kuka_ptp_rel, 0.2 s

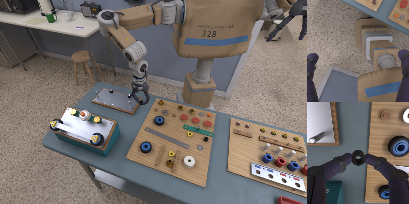R joints 88 78 -107 119 -73 -10 69, 263 -442 999, 0 0 -100, 49 87 0, 16, tips 0 -15 145, 0 17 146. L joints 149 27 -102 114 -84 53 -96, 282 200 1341, 0 0 -100, 0 -100 0, 126, tips 0 75 146, 0 -74 147. Torso joints 665. Base. Camera 915 -449 1653, -70 8 -71, 11 99 0

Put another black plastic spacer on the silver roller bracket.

R: PTP_REL {A1 -1.01, A2 6.27, A3 -0.08, A4 -0.17, A5 0.92, A6 -0.65, A7 -3.07}
R: GRIP(1.0)
L: PTP_REL {A1 -0.02, A2 0.02, A3 -0.05, A4 -0.03, A5 -0.01, A6 -0.02, A7 -0.07}
